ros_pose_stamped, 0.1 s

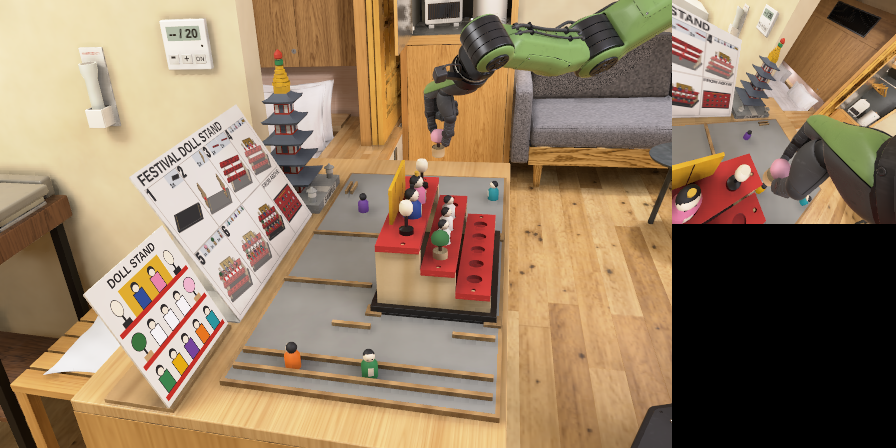R 405 -616 234, -8 -9 -99, -49 -86 12, 13, tips 14 25 125, 15 64 126, 6 43 68, -10 41 61. Base. Camera 1338 -70 592, -67 -59 -45, -63 77 -7
pose: {position: {x: 0.4048, y: -0.6160, z: 0.2336}, orientation: {x: 0.965, y: -0.255, z: -0.026, w: 0.054}}
gripper: {position: 0.0132}
thumb: {thumb_x: 0.0141, thumb_y: 0.0254, thumb_z: 0.1249}
index: {index_x: 0.0152, index_y: 0.0639, index_z: 0.1261}
middle: {middle_x: 0.0063, middle_y: 0.0433, middle_z: 0.0682}
ring: {ring_x: -0.0097, ring_y: 0.0412, ring_z: 0.0607}
base: {forward: 0.0000, left: 0.0000, turn_left: 0.000}

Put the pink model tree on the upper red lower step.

pose: {position: {x: 0.4077, y: -0.6032, z: 0.2103}, orientation: {x: 0.956, y: -0.289, z: -0.019, w: 0.040}}
gripper: {position: 0.0000}
thumb: {thumb_x: 0.0160, thumb_y: 0.0324, thumb_z: 0.1229}
index: {index_x: 0.0159, index_y: 0.0573, index_z: 0.1250}
middle: {middle_x: 0.0062, middle_y: 0.0433, middle_z: 0.0682}
ring: {ring_x: -0.0097, ring_y: 0.0412, ring_z: 0.0606}
base: {forward: -0.0002, left: 0.0000, turn_left: 0.000}
